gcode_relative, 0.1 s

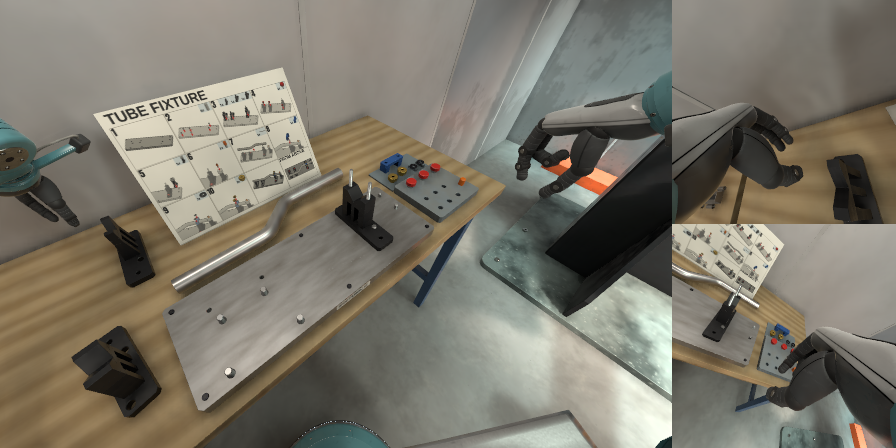R 402 -359 1097, 0 1 -100, 98 18 0, 14, tips 15 26 124, 15 68 126, 6 44 74. L 581 454 977, 0 0 -100, -52 -85 0, 33, tips 15 -23 124, 24 -70 125, 7 -70 125. Base. Camera 155 -13 1337, 66 -11 -75, -17 -99 0

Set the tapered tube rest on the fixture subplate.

T1 G91 G1 X0.0 Y0.0 Z0.0 A0.0 B0.0 C0.0 S14.3
T2 G91 G1 X-1.1 Y-0.8 Z0.5 A0.3 B0.0 C-3.6 S32.7
